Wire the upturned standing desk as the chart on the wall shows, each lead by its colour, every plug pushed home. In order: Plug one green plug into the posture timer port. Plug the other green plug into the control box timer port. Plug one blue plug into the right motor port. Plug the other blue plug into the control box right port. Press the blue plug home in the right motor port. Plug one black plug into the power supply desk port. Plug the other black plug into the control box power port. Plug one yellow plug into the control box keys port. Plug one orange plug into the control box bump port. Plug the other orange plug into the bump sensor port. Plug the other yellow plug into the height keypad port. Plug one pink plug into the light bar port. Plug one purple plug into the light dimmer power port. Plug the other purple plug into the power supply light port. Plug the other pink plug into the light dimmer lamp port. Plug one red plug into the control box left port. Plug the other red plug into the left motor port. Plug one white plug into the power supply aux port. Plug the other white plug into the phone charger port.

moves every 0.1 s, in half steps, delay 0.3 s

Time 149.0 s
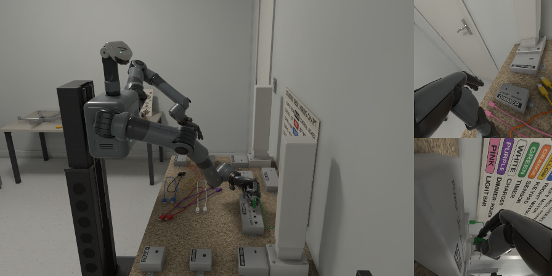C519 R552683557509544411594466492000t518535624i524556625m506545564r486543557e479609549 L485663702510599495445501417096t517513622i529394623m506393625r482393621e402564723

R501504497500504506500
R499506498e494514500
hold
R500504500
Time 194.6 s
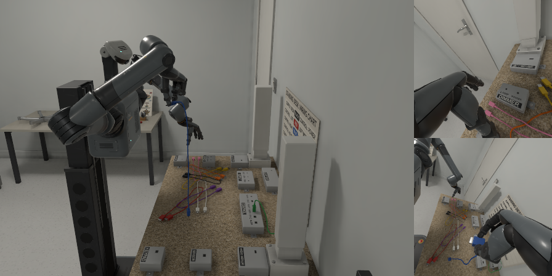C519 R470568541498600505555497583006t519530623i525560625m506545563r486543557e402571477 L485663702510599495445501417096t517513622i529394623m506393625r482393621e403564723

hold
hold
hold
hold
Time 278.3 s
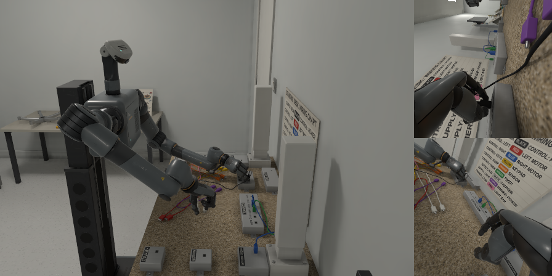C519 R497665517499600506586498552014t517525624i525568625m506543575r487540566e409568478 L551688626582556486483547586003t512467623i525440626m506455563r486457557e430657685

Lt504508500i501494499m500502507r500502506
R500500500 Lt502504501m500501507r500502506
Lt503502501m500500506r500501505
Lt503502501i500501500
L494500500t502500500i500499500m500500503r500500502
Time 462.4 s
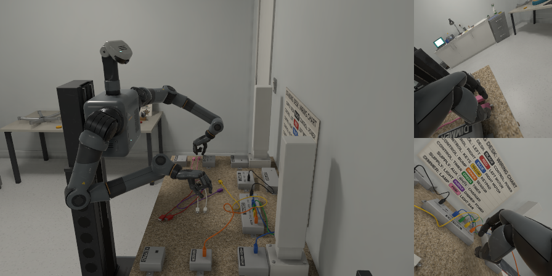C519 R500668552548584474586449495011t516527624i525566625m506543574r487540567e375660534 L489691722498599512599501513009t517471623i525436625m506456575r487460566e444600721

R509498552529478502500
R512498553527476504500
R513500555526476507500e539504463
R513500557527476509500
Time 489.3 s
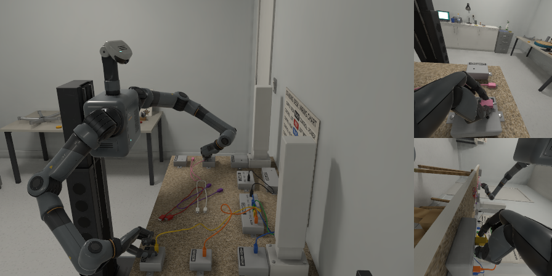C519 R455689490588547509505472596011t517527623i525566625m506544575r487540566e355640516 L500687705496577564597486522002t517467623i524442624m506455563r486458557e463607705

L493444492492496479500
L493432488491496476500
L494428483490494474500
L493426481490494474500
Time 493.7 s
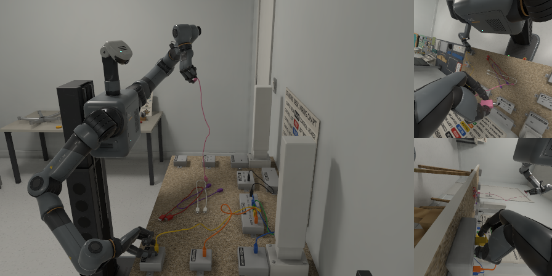C519 R455689490588547509505472596011t517527623i525566625m506544575r487540566e355640515 L484566646551581529526453584001t516466623i524442625m506455563r486457556e443560715

hold
hold
hold
hold
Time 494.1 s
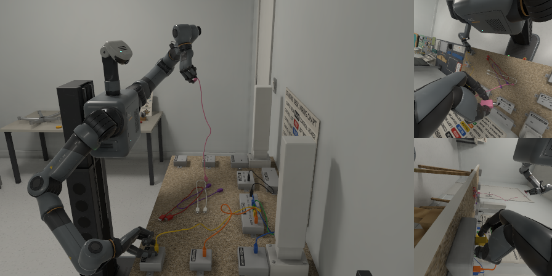C519 R455689490588547509505472596011t517527623i525566625m506544575r487540566e355640515 L484566646551581529526453584001t516466623i524442625m506455563r486457556e443560715

hold
hold
hold
hold
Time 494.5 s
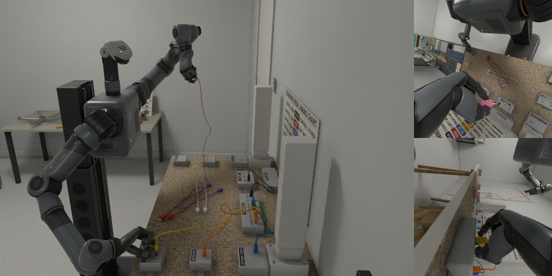C519 R455689490588547509505472596011t517527623i525566625m506544575r487540566e355640515 L484566646551581529526453584001t516466623i524442625m506455563r486457556e443560715

hold
hold
hold
hold
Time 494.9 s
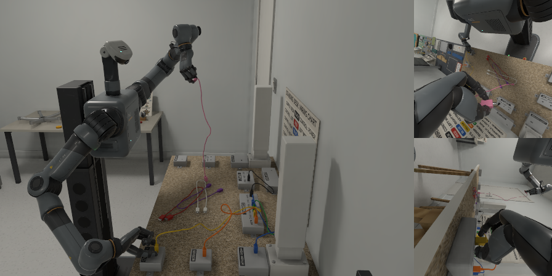C519 R455689490588547509505472596011t517527623i525566625m506544575r487540566e355640515 L484566646551581529526453584001t516466623i524442625m506455563r486457556e443560715

L501492502
L500482504
L497474510497500499500
L495470515
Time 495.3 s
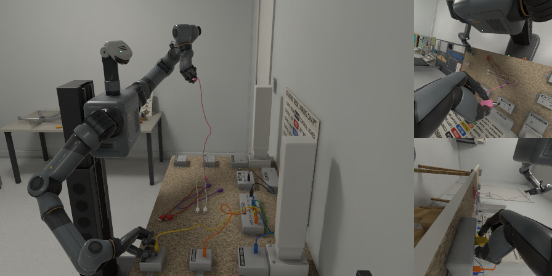C519 R455689490588547509505472596011t517527623i525566625m506544575r487540566e355640515 L484566646551581529526453584001t516466623i524442625m506455563r486457556e443560715

L490468525
L489470532499500498500
L487476537
L485482540497502499500
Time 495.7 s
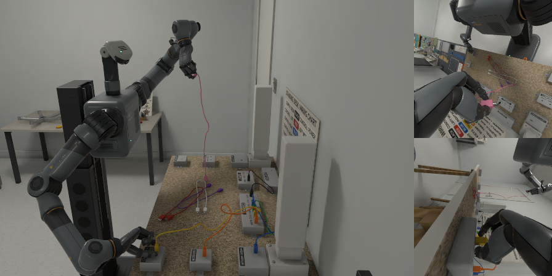C519 R455689490588547509505472596011t517527623i525566625m506544575r487540566e355640515 L483560649552581528526454585001t516466623i524442625m506455563r486457556e442560715

L484488541
L482494543497502499500
L481498544
L483502545497502499500
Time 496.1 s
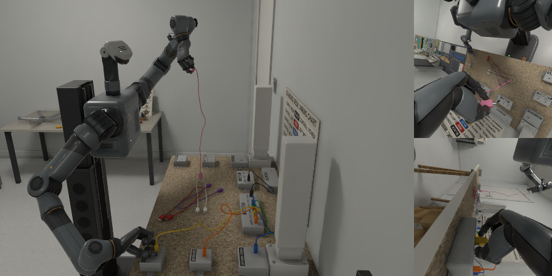C519 R455689490588547509505472596011t517527623i525566625m506544575r487540566e355640515 L481555657553581526526455585001t516466623i524442625m506455563r486457556e437560717

L485504544
L487506544497500499500
L488510541497500499500
L490512536
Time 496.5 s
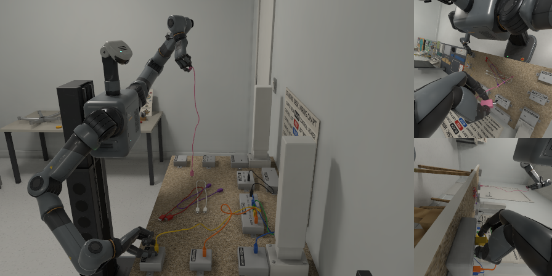C519 R455689490588547509505472596011t517527623i525566625m506544575r487540566e355640515 L477555666554581524527457586001t516466623i524442625m506455563r486457556e427561721

L493514531500502500500
L494514524
L496512517
L499512509498498501500
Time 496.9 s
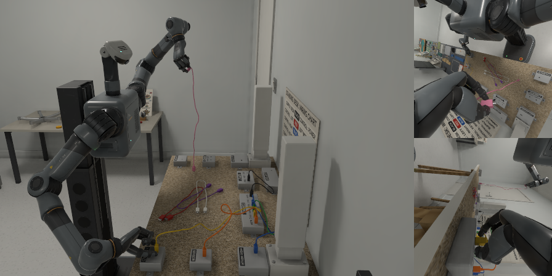C519 R455689490588547509505472596011t517527623i525566625m506544575r487540566e355640515 L475557674555581523527458586001t516466623i524442625m506455563r486457556e414563723

L506516504496496500500
L515522501493494498500
L525532497487490499500
L534542493484488498500
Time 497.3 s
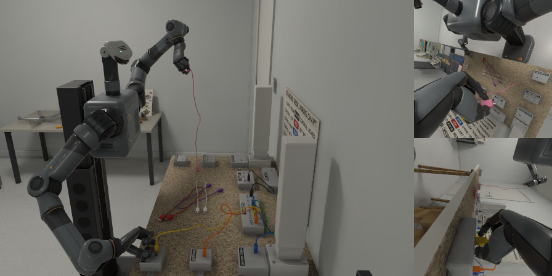C519 R455689490588547509505472596011t517527623i525566625m506544575r487540566e355640515 L474560678554581522527458587001t516466623i524442625m506455563r486457556e407563723

L544550492483486494500
L552556491482486492500
L554556490482486492500
L555554487482486492500
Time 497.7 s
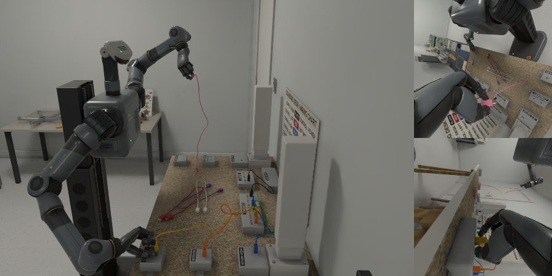C519 R455689490588547509505472596011t517527623i525566625m506544575r487540566e355640515 L480568676554582519519466592001t517466623i524442625m506455563r486457556e402563723

L556552489484488491500
L558552488486490491500
L558552490487490488500
L560554490487490488500
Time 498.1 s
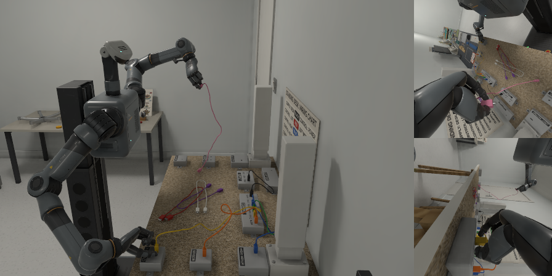C519 R455689490588547509505472596011t517527623i525566625m506544575r487540566e355640515 L492580673556581514508478597001t517466623i524442625m506455563r486457556e399563722

L560554490487490490500
L561552491487490490500
L558550490487490490500
L557550487489492489500
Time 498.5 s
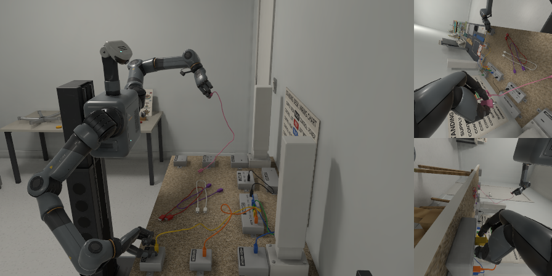C519 R455689490588547509505472596011t517527623i525566625m506544575r487540566e355640515 L505591671561579510499488599001t517466623i524442625m506455563r486457556e403563723

L557550487489492489500
L558552488489492489500
L560552490491492488500
L560552490491492488500
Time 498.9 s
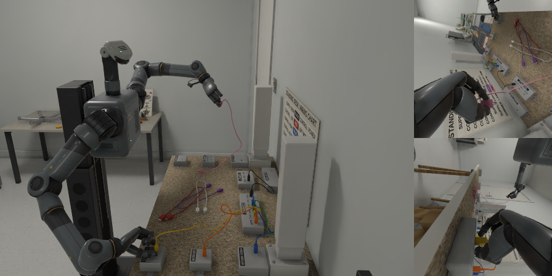C519 R455689490588547509505472596011t517527623i525566625m506544575r487540566e355640515 L516601668565576508492496600001t517466623i524442625m506455563r486457556e410565724

L560552490491492488500
L558550490491492488500e547522499
L560550488491494488500
L561548485491494488500
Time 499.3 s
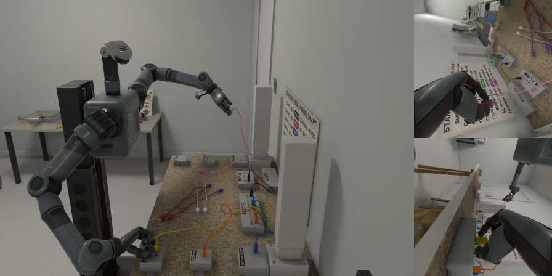C519 R455689490588547509505472596011t517527623i525566625m506544575r487540566e355640515 L531614666570571507485505599001t517466623i524442625m506455563r486457556e419570725

L561552487493494488500
L561552487493494488500
L560552488493494488500
L560552490493494488500
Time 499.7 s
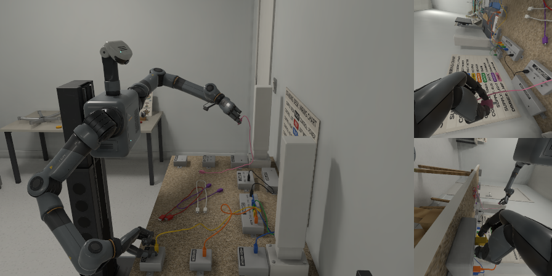C519 R455689490588547509505472596011t517527623i525566625m506544575r487540566e355640515 L544624663575566506481512597001t517466623i524442625m506455563r486457556e430576725

L560556490493494488500
L561558487493494488500
L558558488493494488500
L554556490493496488500
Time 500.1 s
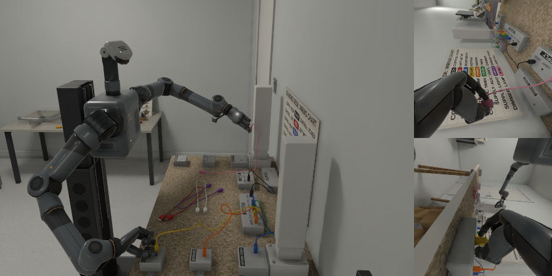C519 R455689490588547509505472596011t517527623i525566625m506544575r487540566e355640515 L555634661579561506479518596001t517466623i524442625m506455563r486457556e440589723

L552558491495496487500
L552560491494494485500
L550562491494494485500
L549564494495496487500
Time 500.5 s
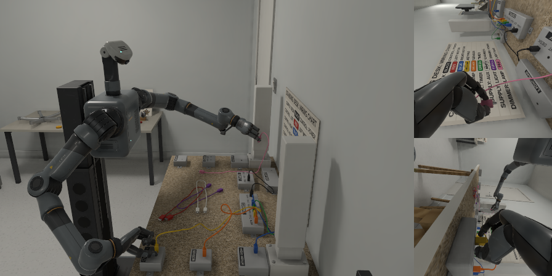C519 R455689490588547509505472596011t517527623i525566625m506544575r487540566e355640515 L569648658584554506477525594001t517466623i524442625m506455563r486457556e447610717

L545566495495498487500
L538570494495498487500
L528570496496496489500
L519562495496498491500
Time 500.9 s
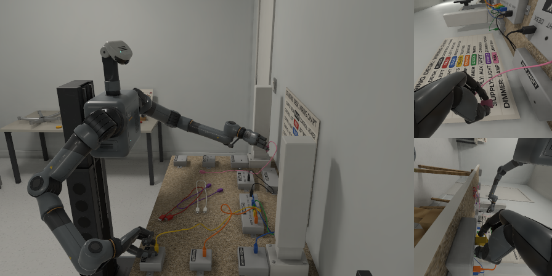C519 R455689490588547509505472596011t517527623i525566625m506544575r487540566e355640515 L580661656588546507477531592001t517466623i524442625m506455563r486457556e451632703

L511548496497498493500
L504534499
L500520500
hold
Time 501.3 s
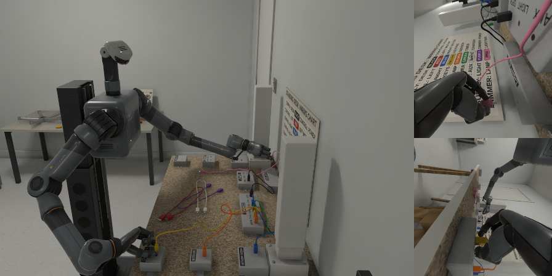C519 R455689490588547509505472596011t517527623i525566625m506544575r487540566e355640515 L586675655592540506478536591001t517466623i524442625m506455563r486457556e454644685

hold
hold
L501504502501500502500
L501510502500500504500
L501514502500500504500
